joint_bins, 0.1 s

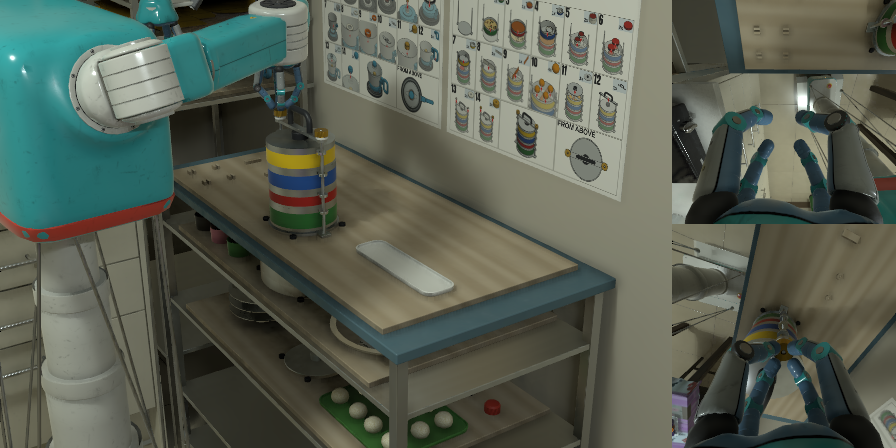R joints 96 3 -69 48 -91 93 -87, 490 80 239, 0 0 -100, 87 -49 0, 16, tips 0 -15 123, 14 0 123, 0 15 123, -14 0 123. L joints 98 88 -85 124 -72 84 4, 365 327 300, 1 0 -100, 65 -76 0, 38, tips 0 26 123, 26 0 123, 0 -26 123, -25 0 123. Torso joints 510. Base. Camera -493 -1446 750, 54 74 -39, 80 -60 -2

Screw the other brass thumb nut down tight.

129 127 127 126 129 128 88 33 128 128 128 128 128 128 128 128 128 128 128 128 128 128 128 128 128 128 128 77 128 128 128 128 128 128 128 128 128 128 128 128 128 128 128 128
